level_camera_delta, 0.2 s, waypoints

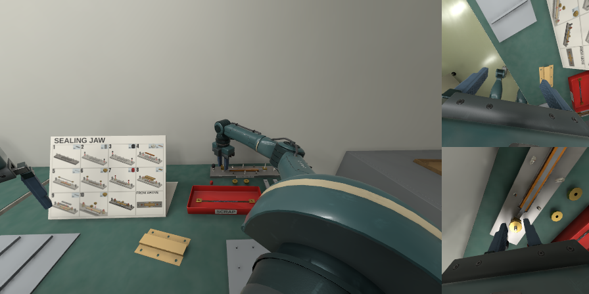R 11 435 621, 1 100 0, 68 -1 -74, 34. L -378 226 156, 0 100 0, 63 0 78, 110. Base. Head -51 28. Camera 1314, 0 47 88, 100 0 0

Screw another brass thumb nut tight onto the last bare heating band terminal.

R506479499500495500500 L500500500 B500500500
